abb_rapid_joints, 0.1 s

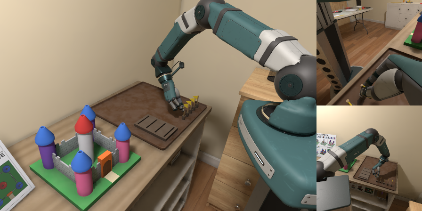R joints 57 68 72 84 -117, 259 -376 62, -65 1 -76, 23 96 -18, 0, tips 15 39 125, 17 53 126, 6 43 74. Torso joints 741. Base. Camera 402 454 557, -4 -86 -51, -100 -1 9
MoveAbsJ [57.2,67.6,72.3,84.4,-117.1], vmax, fine, tool0;
g_MoveTo 0.0;
Set_thumb [14.9,39.3,125.2];
Set_index [16.8,53.3,126.1];
Set_middle [6.4,43.2,74.1];
Set_torso [741.0];
Set_base [0.0,0.0,0.0];

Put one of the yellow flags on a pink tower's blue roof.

MoveAbsJ [57.0,65.8,73.6,84.8,-117.0], vmax, fine, tool0;
Set_thumb [15.2,42.2,124.5];
Set_index [17.3,49.3,125.5];
Set_middle [6.4,43.2,71.6];
